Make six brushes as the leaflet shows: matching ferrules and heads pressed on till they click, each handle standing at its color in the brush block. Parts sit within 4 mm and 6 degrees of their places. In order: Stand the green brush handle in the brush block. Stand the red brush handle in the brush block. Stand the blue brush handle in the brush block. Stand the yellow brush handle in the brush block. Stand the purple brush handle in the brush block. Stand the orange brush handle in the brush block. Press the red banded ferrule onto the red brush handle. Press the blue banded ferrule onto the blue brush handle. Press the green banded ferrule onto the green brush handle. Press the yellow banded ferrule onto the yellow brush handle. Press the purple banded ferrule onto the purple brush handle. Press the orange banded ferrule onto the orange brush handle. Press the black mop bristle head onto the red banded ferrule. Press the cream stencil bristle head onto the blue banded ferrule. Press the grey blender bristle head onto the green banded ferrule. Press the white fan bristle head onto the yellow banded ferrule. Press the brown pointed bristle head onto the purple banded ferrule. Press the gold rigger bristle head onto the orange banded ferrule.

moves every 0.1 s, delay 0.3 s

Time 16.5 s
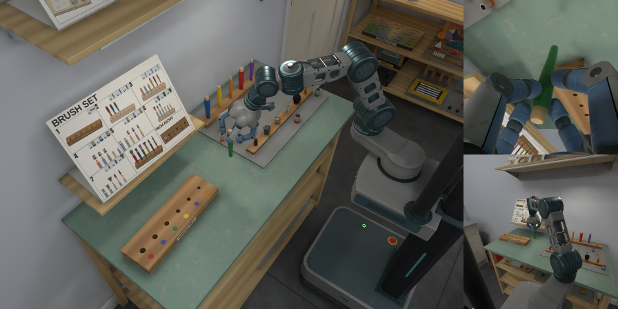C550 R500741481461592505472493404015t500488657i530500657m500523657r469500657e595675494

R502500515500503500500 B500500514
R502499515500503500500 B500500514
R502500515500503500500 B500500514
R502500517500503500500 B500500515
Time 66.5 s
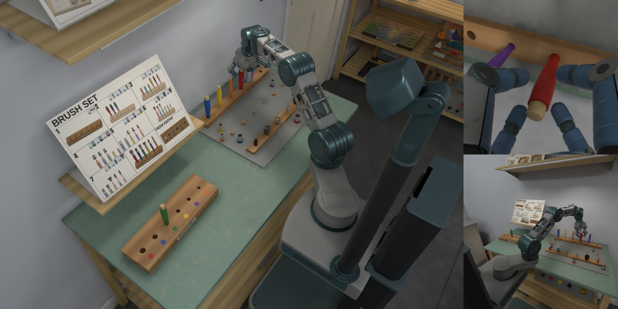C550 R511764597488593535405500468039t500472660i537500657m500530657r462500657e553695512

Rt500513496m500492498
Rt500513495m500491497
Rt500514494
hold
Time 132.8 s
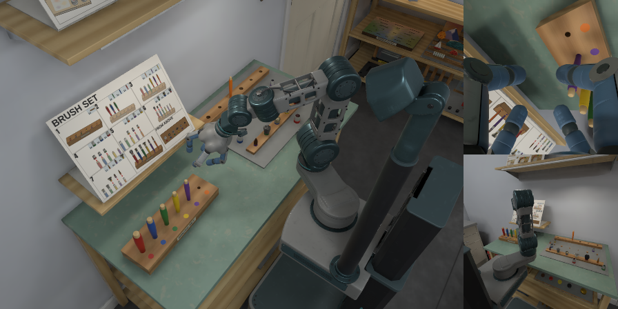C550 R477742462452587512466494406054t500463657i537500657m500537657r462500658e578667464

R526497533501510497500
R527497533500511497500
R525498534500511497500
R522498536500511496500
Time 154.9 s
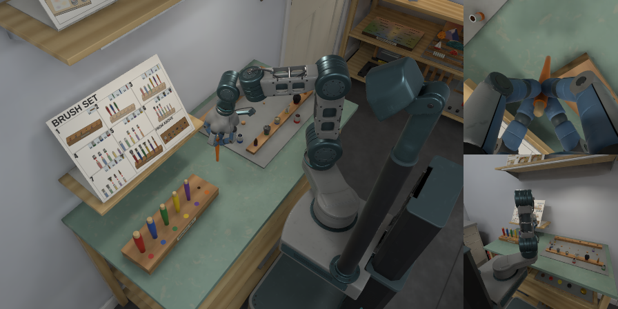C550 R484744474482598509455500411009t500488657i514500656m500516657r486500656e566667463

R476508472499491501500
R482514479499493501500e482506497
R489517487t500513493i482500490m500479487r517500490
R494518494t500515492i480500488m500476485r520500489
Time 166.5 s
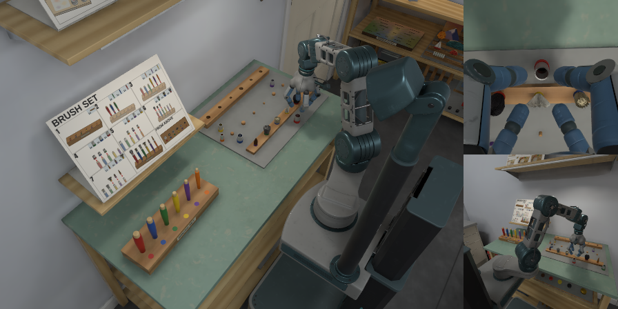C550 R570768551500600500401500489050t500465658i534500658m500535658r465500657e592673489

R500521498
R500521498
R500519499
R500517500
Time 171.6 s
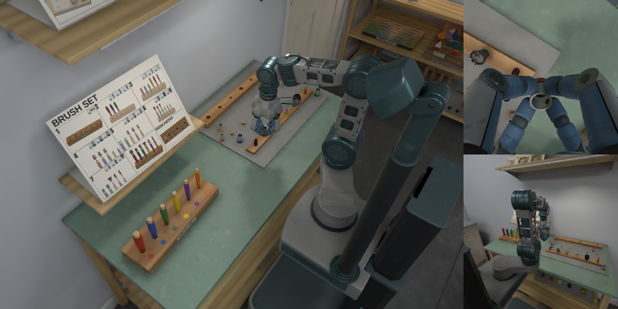C550 R527750494500600501426500433018t500482657i518500656m500520657r480500656e590666464

R473491466499489500500t500513494i483500491m500478488r519500490
R472492466500489500500t500511495i486500493m500481490r517500492
R471493466500490500500t500510496i487500494m500482491r515500493
R469494467499490500500t500510495m500483491
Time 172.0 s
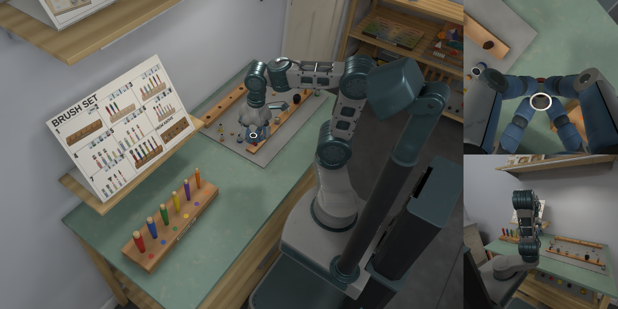C550 R516745479500600501437500422018t500483657i517500656m500520657r480500656e585666464

R470496468499490500500i488500494
R470498469500490501500i487500493
R471499468500490501500t500509496i489501494m500484492r514501493
R471498468500490500500
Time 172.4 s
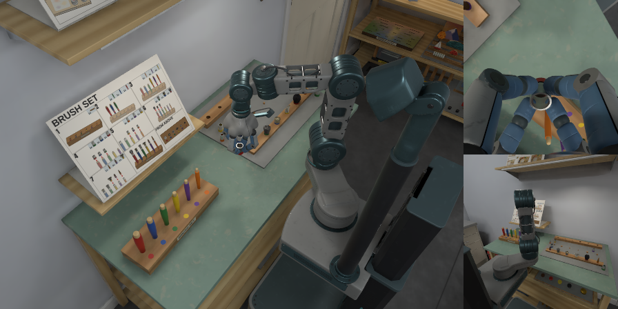C550 R504742465500600500450500413018t500482657i518500656m500520657r480500657e573666464

R470496468500490500500
R469496466499490500500
R469497465499490501500
R469498467500490501500t500510495i488501494m500483491r515501492
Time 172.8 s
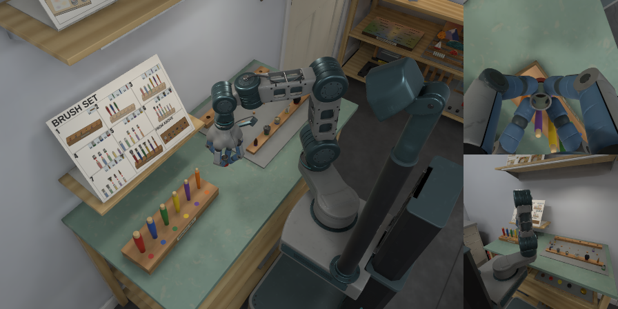C550 R491741451500600501464501407019t500482657i518500656m500520657r480500657e560667460

R470498468500490501500t500509496i489501495m500484492r514501493
R470497467500490500500t500511495i487501494m500482491r516501492
R470496467500490500500t500510495i488501494r515501493e467510483
R470497466500490501500m500484491r514501493
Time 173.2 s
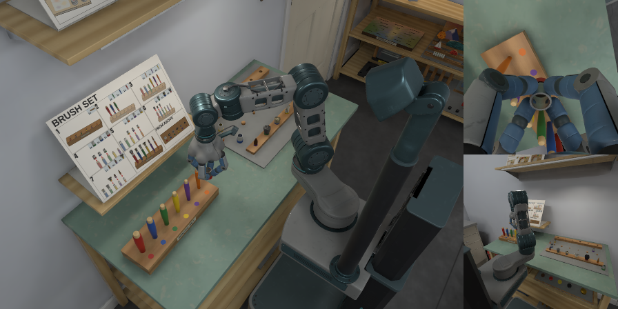C550 R478740436500600500478500402018t500482657i518500656m500520657r480500657e546669454

R470498466500490501500t500511495i487501494m500482491r516501492
R469497465500490501500t500512494i485501492m500479489r518501491
R468497466500491500500t500511495i486501493m500481490r516501492
R468498469500491501500t500512494i484501492m500479489r518501491
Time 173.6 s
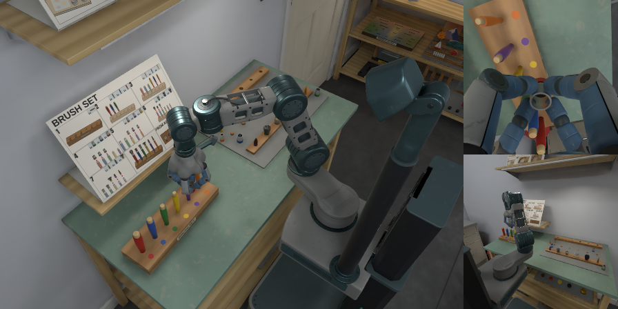C550 R465738422500600500493500400018t500482657i518500656m500520657r480500657e531673445

R466501471500492501500t500514493i482501491m500477487r520501489
R464503473500493501500
R463504477500495501500i483501491e468511466
R465504481500496501500t500513493e472506463
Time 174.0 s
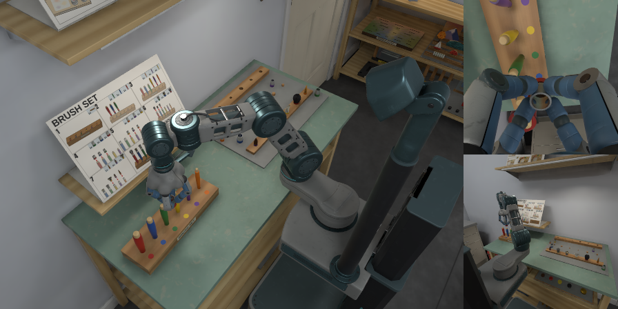C550 R451737408500600500507500400018t500482657i518500656m500520657r480500657e516679433

R469504484500496501500e478502460
R475504487500497501500e485500460
R482503489500498501500e490502466
R488503493500498501500
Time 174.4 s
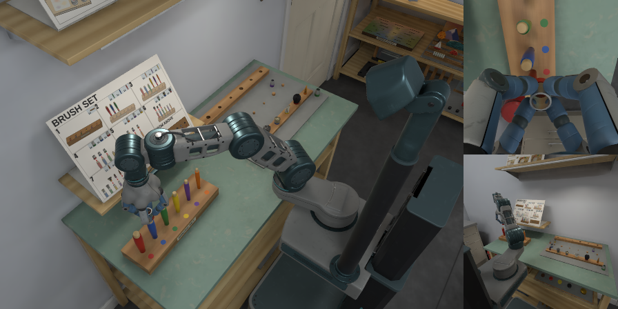C550 R436738398500600500514500401018t500483657i517500656m500520657r480500656e502683417

R492503497t500514493i482501490m500476486r521501488e495505489
R495502499t500510495i487501494m500481490r516501492
R498500498t500509496i489501495m500483491r514501493
Ri489501495r514501493
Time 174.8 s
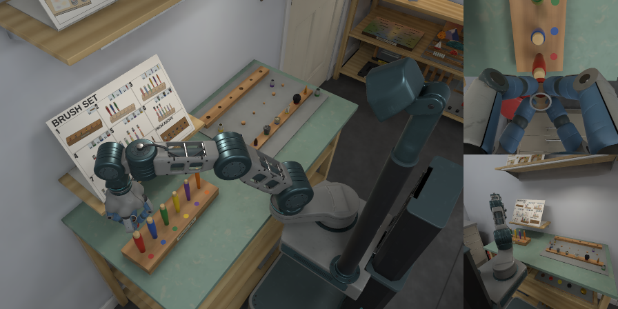C550 R428739394500600500518499402018t500483657i517500656m500520657r480500656e498686407

Ri488501494r514501493
hold
hold
Ri489501494r514501493
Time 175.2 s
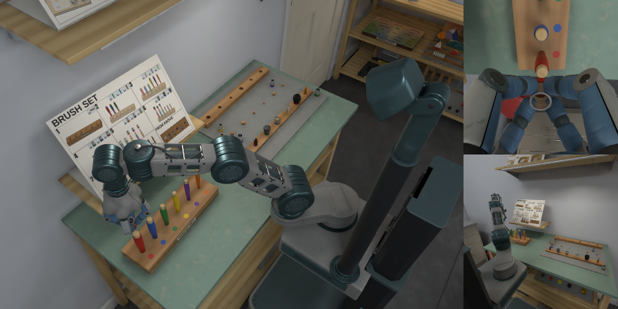C550 R427740394500600500518500402018t500482657i518500657m500520657r480500656e497686407

hold
hold
R501501500
R501502500
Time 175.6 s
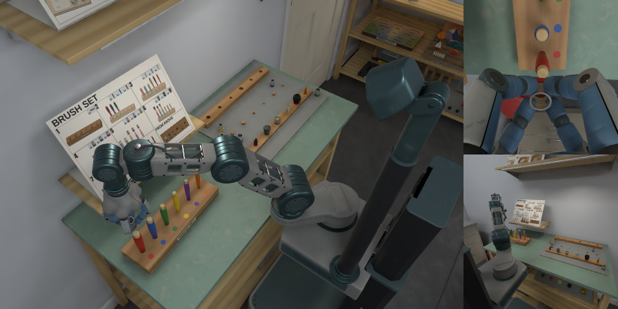C550 R427740394500600500518500402018t500482657i518500656m500520657r480500656e497686407

R501504500
R501507500
R500510499
R501512500
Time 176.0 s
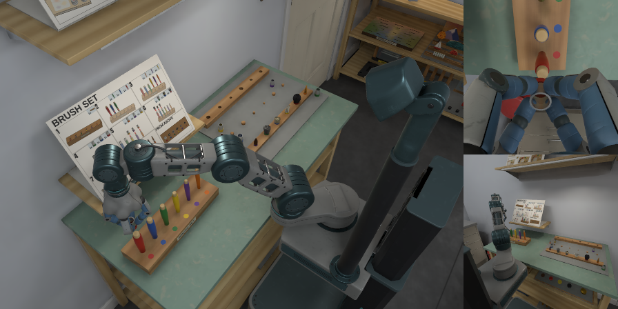C550 R428741394500600500518500402018t500482657i518500656m500520657r480500656e498686407

R501512500
R501510501500500500500
R501508500
R501507500
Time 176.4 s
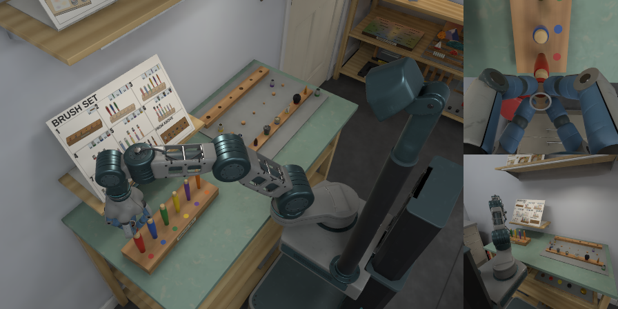C550 R428746393500600500518500402018t500482657i518500656m500520657r480500656e499685407

R500504500
R500502501
R500501500
hold
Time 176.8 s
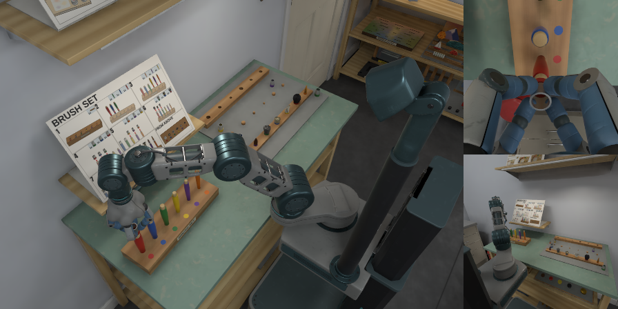C550 R428749393500600500518500402018t500482657i518500656m500520657r480500656e499685407

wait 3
R501501500
R501503500
R500503500
R500502500
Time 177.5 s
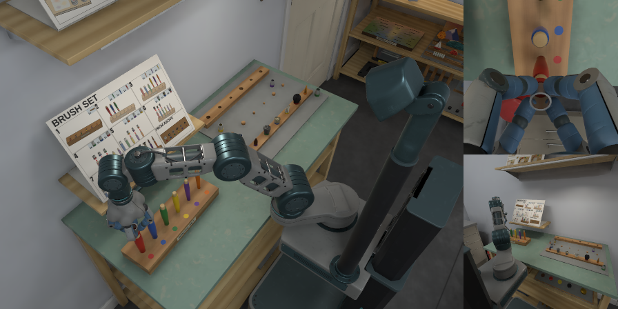C550 R428749393500600500518500402018t500482657i518500656m500520657r480500656e499685407

R500502501
R500503501
R500504500
R500504500
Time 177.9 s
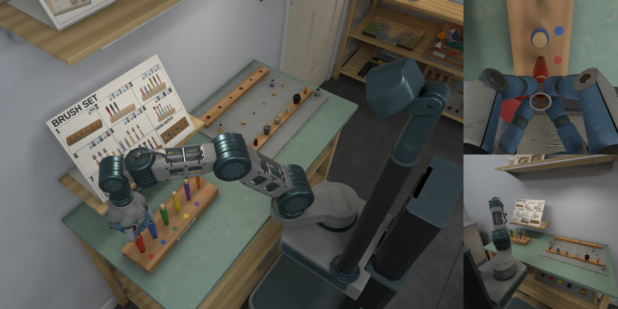C550 R428750393500600500518500402018t500482657i518500656m500520657r480500656e499685407

R500504500
R500504500
R501503500
R501502500
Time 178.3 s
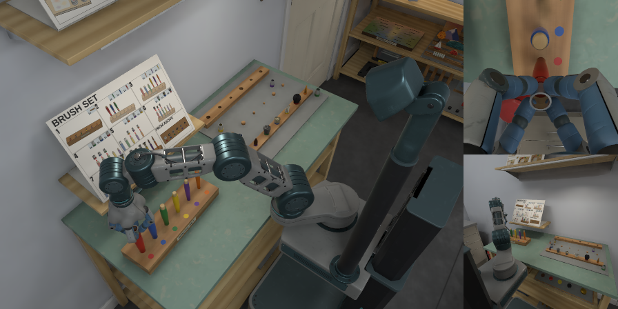C550 R428752393500600500518500402018t500482657i518500656m500520657r480500656e499685408

hold
hold
R500500501
Rt500510495i489501495m501482490r514501493
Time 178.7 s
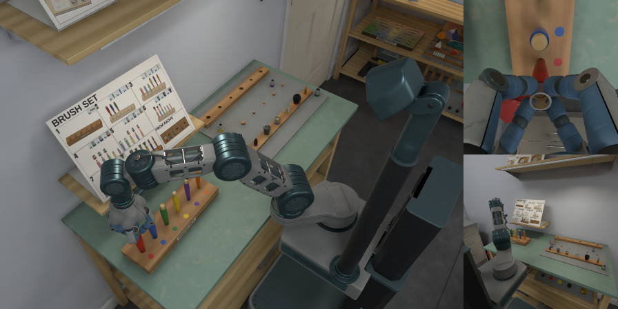C550 R428753393500600500518500402018t500482657i518500656m500520657r480500656e499685408

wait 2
R500501500
R500503500
R500504500
R500504500t500512494i486501493m501480489r517501491
Rt500514493i483501492m501477487r520501490
Rt500516492i481501490m501474485r522501488
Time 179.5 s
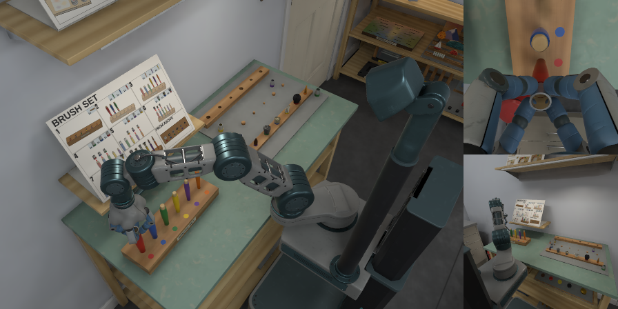C550 R428753393500600500518500402018t500482657i518500656m500520656r480500656e499685408

Rm501474485
Rm501475485
Rt500515492m501475485
Rm501475485
Ri482501490m501475485r521501488
R500504500m501475485
R500505500m501475485r522501488
R500506500i481501490m501474485r522501488
R500507500m501474484
Rt500516491i481501489m501474484r523501487
Rm501474484r523501487
Ri480501489m501474484r523501487
Rt500517491i479501488m501472483r524501486
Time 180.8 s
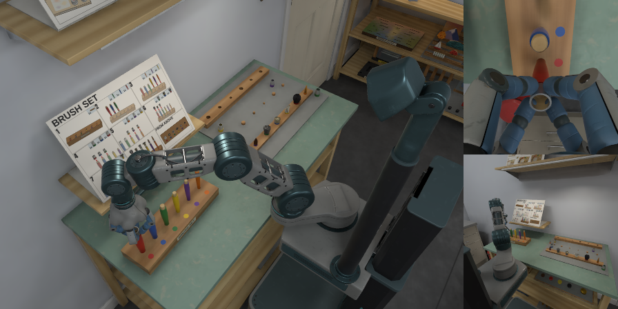C550 R428754393499600500518500402017t500483656i517500656m500519656r481500656e499684408

Rt500518491i478501488m501471482r526501485
Rt500518490i477501487m501471481
Rm501471481
Ri478501487m501471482r526501485
R500505500m501471482
R500504500m501471481
R500502500m501471481
R501500500m501471481
R501498500m501471481
R500497500m501471481
R500496501t500513494i485501493m501478488r519501490
R500497501t500512494i486501493m502479488r518501490
R500498500i486501493m502478488r518501491
Rm502479488
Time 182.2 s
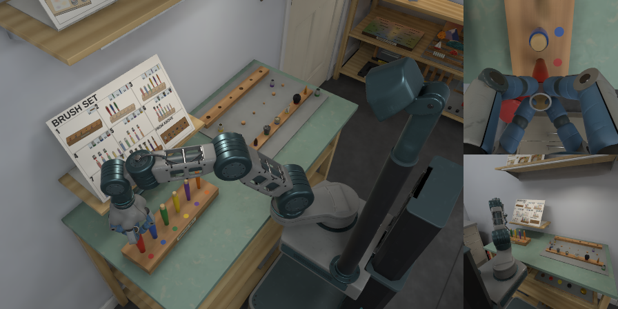C550 R428753393500600500518500402018t500483656i517500656m500519656r481500656e499684408

Rm502479488r517501491
Rm502479489
Ri486501493m502479489
Rt500512494m502480489
R501502500m502480489
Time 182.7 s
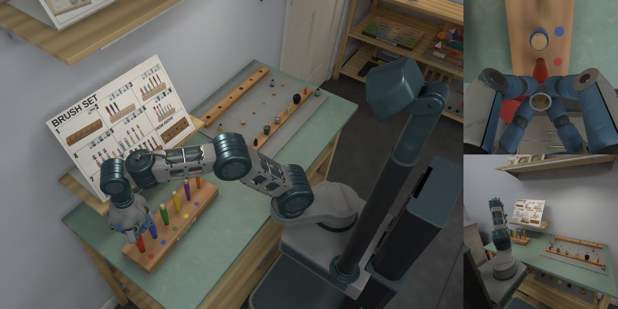C550 R428752393500600500518500402018t500482657i518500656m500520656r480500656e499685408

R501503500i487501494m502480489r517501492
Rm502480489
Rm502480489r516501492
Rt500511495m502480489
Rm502480490
R500500500t500508496i490500495m501485492r512500494
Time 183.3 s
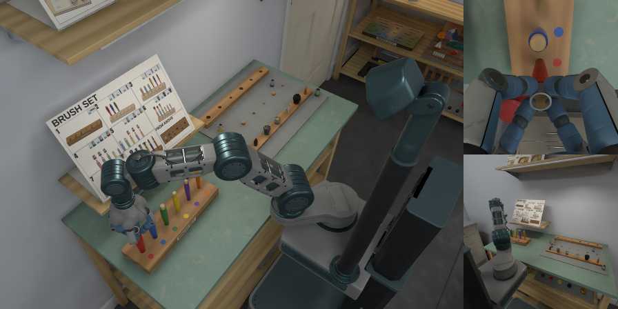C550 R428753393500600500518500402018t500482657i518500657m500520657r480500656e499684408

Rt500503499i497500499m501495498r504500499
Rt500499500i501500500m500501500r499500500
Rt500497500i503500500m500503500r497500500
Rt500495500i505500500m500505500r495500500
Rt500486500i514500500m500513500r487500500
Ri512500500m500511500r489500500
Rt500492500m500507500r493500500
Ri504500500
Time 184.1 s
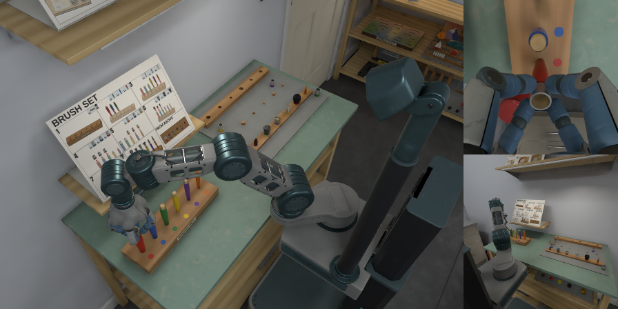C550 R428753393500600500518500402027t500478657i522500657m500524657r476500657e499684408

hold
hold
hold
hold
R500498501
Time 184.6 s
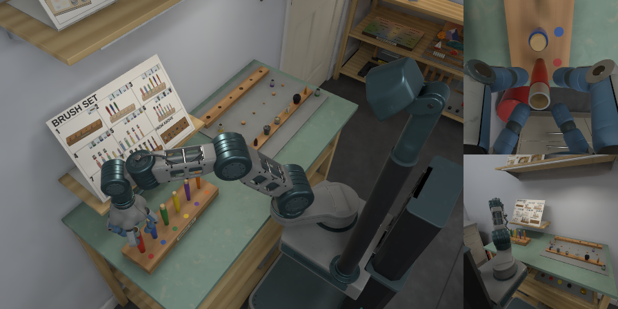C550 R428753393500600500518500402046t500467657i533500657m500533657r467500657e499684408

R500496501
R500492500
R500489500
R500486500
R500485500
R500486500
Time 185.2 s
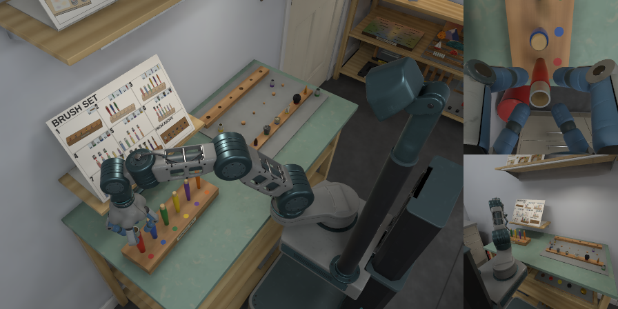C550 R428751393500600500518500402046t500467657i533500657m500533657r467500657e499684408

R500489500
R500493500
R501496500
hold
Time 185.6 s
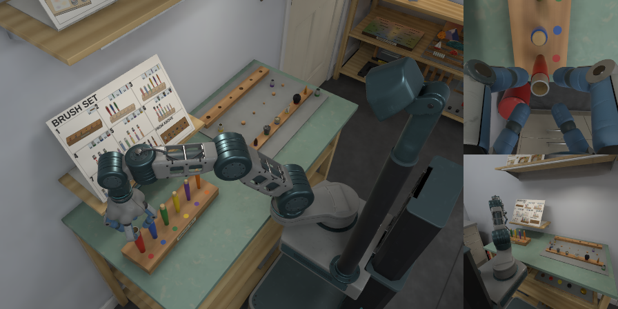C550 R428745393500600500518500402046t500467657i533500657m500533657r467500657e499685408

hold
hold
R503500502
R507499505500501500500
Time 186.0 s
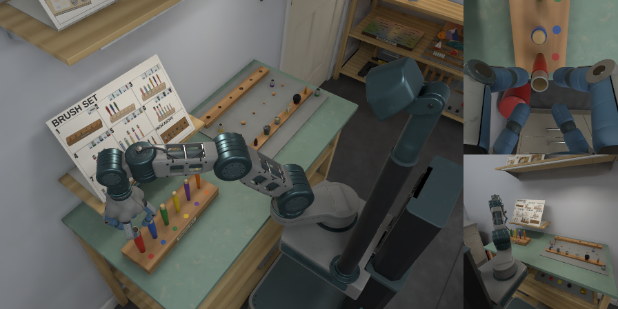C550 R429743393500600500518500402046t500467657i533500657m500533657r467500657e499685407

R514497508500502500500
R521497511500503500500
R530496515500503500500
R537495518500504500500e537476508
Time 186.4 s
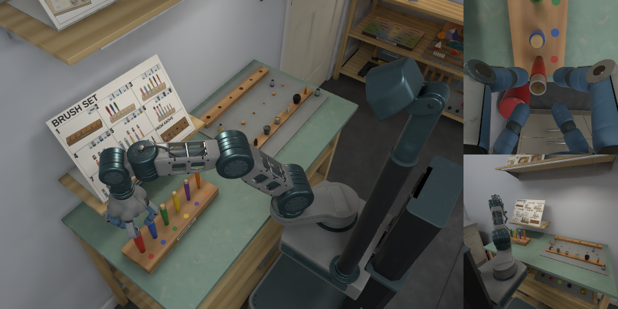C550 R431743395500600500517500401046t500467657i533500657m500533657r467500657e502681409

R538495521500505500500
R536496522500505499500
R533497528500507499500
R531499531500508499500
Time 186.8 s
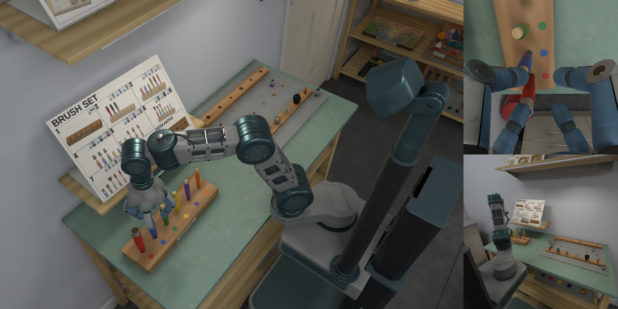C550 R446741402499600500511500401046t500467657i533500657m500533657r467500657e518672413

R530501533500509499500
R528503534500509499500
R527504535501509499500
R526505535501509499500
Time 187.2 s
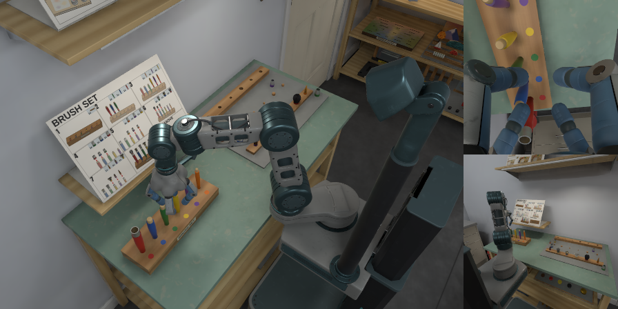C550 R459741415499600500500500400046t500467657i533500657m500533657r467500657e531667419

R526505535500510499500
R526505536500510499500
R527504537500509500500e520500504
R527504536500509500500
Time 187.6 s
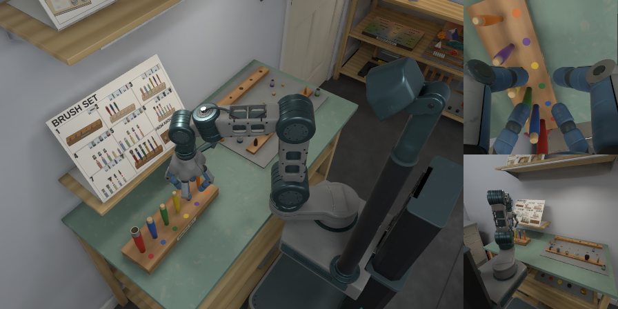C550 R470743430499600500486500401046t500467657i533500657m500533657r467500657e542666424

R526504535501509499500
R525504536501510499500
R525504536500510499500
R526505537500509500500
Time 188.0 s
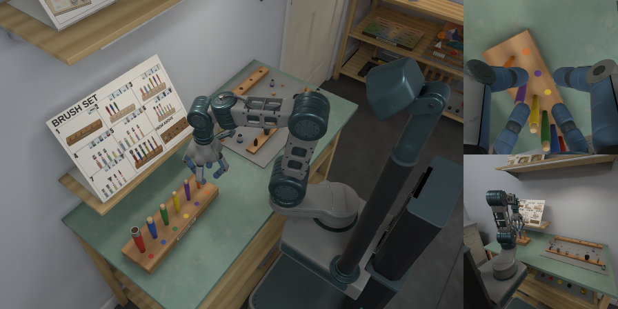C550 R482745446499600500472500404046t500467657i533500657m500533657r467500657e550666426

R524506538500509500500
R521507538500510499500
R519508538501510499500
R516509538501510500500
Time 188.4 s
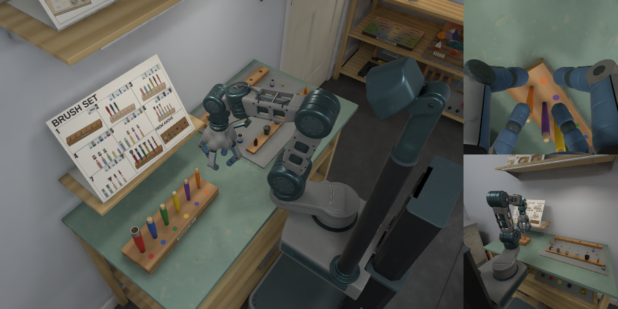C550 R492747462499600500459499409046t500467657i533500657m500533657r467500657e555667429

R513510540500511500500
R510512541500511500500e486498519
R508513541501511500500
R508512540501511500500
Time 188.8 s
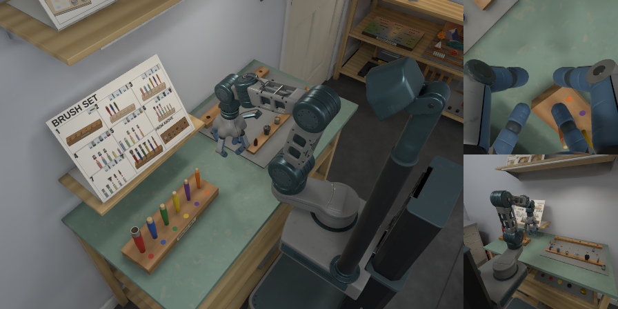C550 R499751478499600499445499416046t500467657i533500657m500533657r467500657e553666435

R509512541501511500500
R508512541501510500500
R508512540501510500500
R508512540500511500500
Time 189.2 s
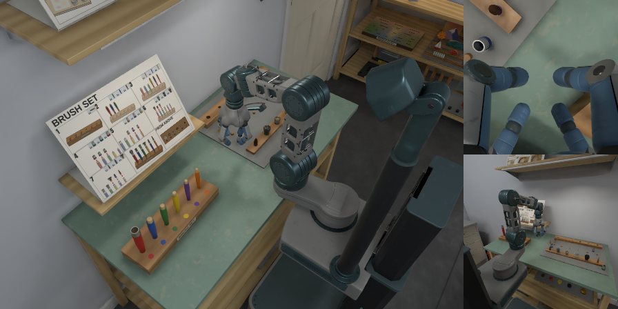C550 R503757496500600500432499426046t500467657i533500657m500533657r467500657e547666445

R507514536500509500500
R506517530501506500500
R505518522
R505516517
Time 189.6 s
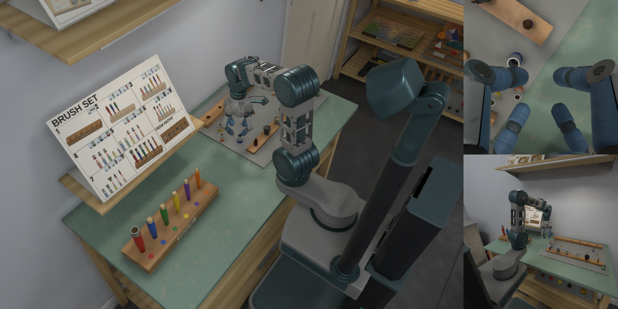C550 R506762513500600499422499437046t500467657i533500657m500533657r467500657e543668459

R504512511
R502507506
R500503502
hold
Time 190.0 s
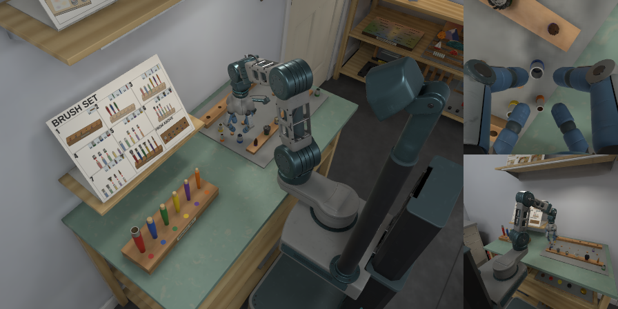C550 R508769521500600500421500439046t500467657i533500657m500533657r467500657e541670467

hold
hold
R501502500
R501504501
R501508501
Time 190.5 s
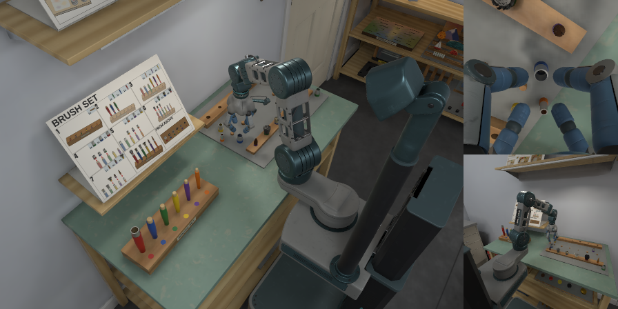C550 R508770521500600500421500439046t500467657i533500657m500533657r467500657e541670467

R500512500
R501516500
R502520500
R501520500
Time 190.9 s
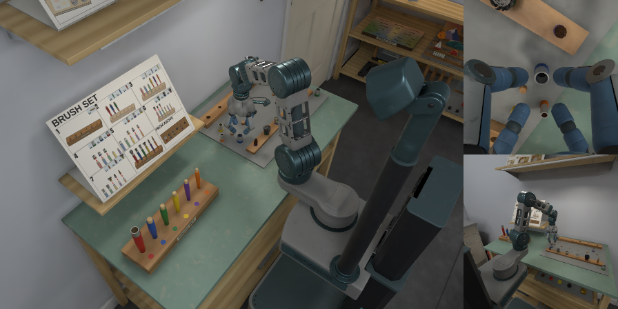C550 R508773522500600500421500439046t500467657i533500657m500533657r467500657e540670469

R500519499
R500515499
R500512500
R499507500
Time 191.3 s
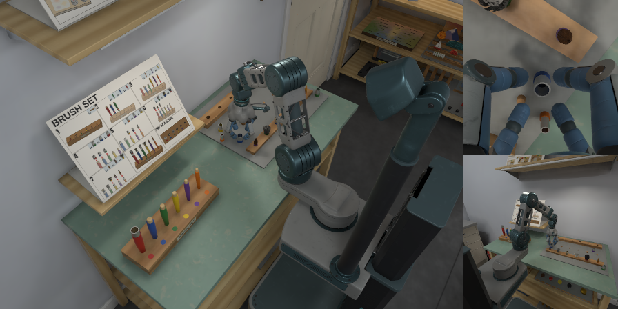C550 R508782521500600500421500439046t500467657i533500657m500533657r467500657e538672473

R499505500
hold
hold
hold
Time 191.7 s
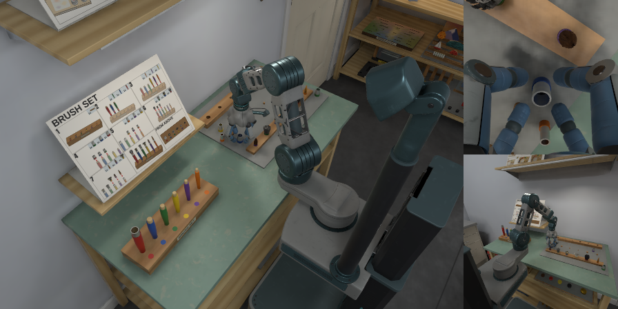C550 R508786521500600500421500439046t500467657i533500657m500533657r467500657e537673475

hold
Rt500511500i489500500m500489500r511500500
hold
Rt500512500i489500500m500489500r511500500
Rt500501500i498500500m500498500r502500500
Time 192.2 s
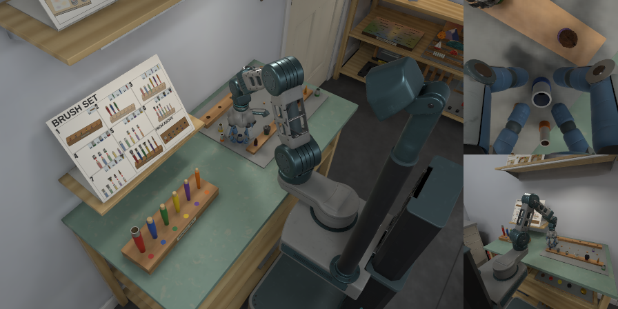C550 R508786521500600500421500439043t500469657i532500657m500531657r469500657e537673475

Rt500507497i490500496m500490496r510500496
Rt500504500i496500500m500496500r504500500
Rt500504501
Rt500502499i495500498m500495498r505500498
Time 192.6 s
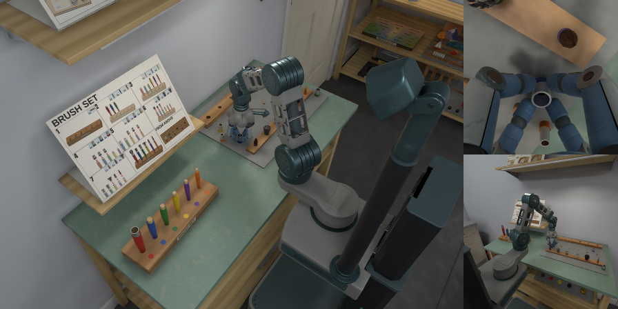C550 R508786521500600500421500439023t500479657i522500657m500521657r479500657e537673475

Rt500511493i481500489m500480489r519500489
Rt500518488i471500481m500470480r529500481
Ri473500482m500472482r527500482
Rt500518489i471500480m500470480r529500480
